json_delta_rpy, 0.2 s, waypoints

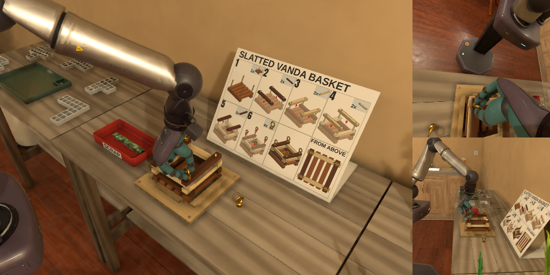R 487 -105 116, 44 -9 -89, -84 29 -45, 7, tips 14 34 124, 24 55 126, 6 58 126, -10 42 56, -22 41 51. Base. Camera 189 -617 672, 46 65 -61, 81 -58 -1

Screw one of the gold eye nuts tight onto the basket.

{"arm": {"position": {"x": 1.2, "y": -0.6, "z": 2.3}, "rotation": {"roll": -0.2, "pitch": -0.1, "yaw": 25.1}, "grip": 0.32, "thumb": {"thumb_x": 0.0, "thumb_y": -12.1, "thumb_z": 0.0}, "index": {"index_x": 0.0, "index_y": 17.5, "index_z": -0.5}, "middle": {"middle_x": 0.0, "middle_y": 13.1, "middle_z": 0.0}, "ring": {"ring_x": 0.0, "ring_y": -2.0, "ring_z": 2.5}, "little": {"little_x": 0.5, "little_y": -2.0, "little_z": 2.0}}, "base": {"forward": 0.0, "left": 0.1, "turn_left": 0.0}}
